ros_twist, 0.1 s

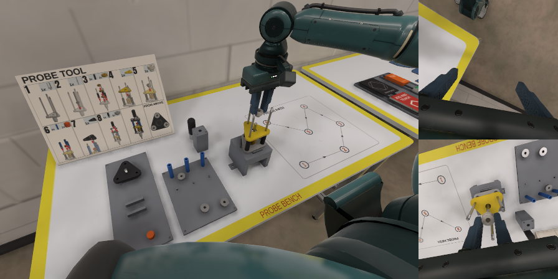R 430 -344 1029, 0 0 -100, 1 100 0, 22. L 278 361 967, 0 -1 -100, -29 96 -1, 110. Base. Head -26 46. Camera 102 -35 1349, 63 -30 -72, -43 -90 0

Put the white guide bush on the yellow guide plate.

right_twist: {linear: {x: 0.000, y: 0.003, z: -0.013}, angular: {x: 0.00, y: 0.00, z: 0.00}}
right_gripper: {position: 0.000}
left_twist: {linear: {x: 0.000, y: 0.000, z: 0.000}, angular: {x: 0.00, y: 0.00, z: 0.00}}
left_gripper: {position: 0.110}
cmd_vel: {linear: {x: 0.000, y: 0.000}, angular: {z: 0.00}}
head: {pan: 0.00, tilt: 0.00}
